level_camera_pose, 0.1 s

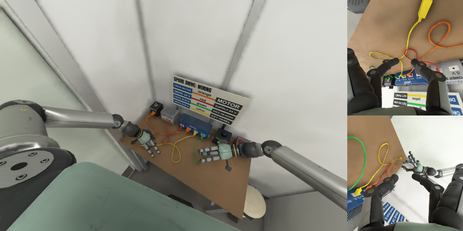R 161 621 261, -90 42 12, -42 -76 -49, 29, tips 0 -24 145, 23 102 129, 0 23 147, -23 102 130. L -135 723 386, 47 87 14, -29 0 96, 26, tips 0 22 145, 23 -103 129, 0 -21 146, -23 -100 131. Base. Camera 815, 0 76 65, 100 0 0
R540655315410542512458424451029t500500500i500500500m500500500r500500500 L466681347547587514471500596026t500500500i500500500m500500500r500500500 B500500500

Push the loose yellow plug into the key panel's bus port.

R534657318409538517459415468029t500500499i500499500 L453683348547588510480500598026i500501500r500497498
